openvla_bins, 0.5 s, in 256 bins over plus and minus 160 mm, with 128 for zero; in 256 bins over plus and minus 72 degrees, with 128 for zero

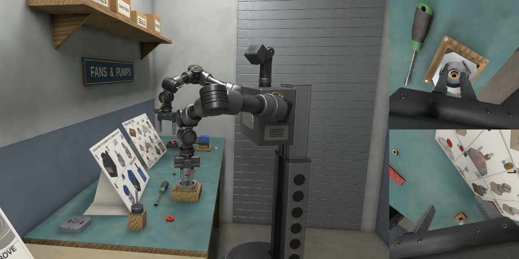R -169 11 1864, 0 98 19, -83 -11 54, 94. L -35 233 1351, 0 98 18, 99 -2 14, 27. Base. Camera 1344, 0 -98 -19

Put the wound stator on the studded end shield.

130 117 186 128 116 126 226 130 86 117 128 128 128 62 128 128 128
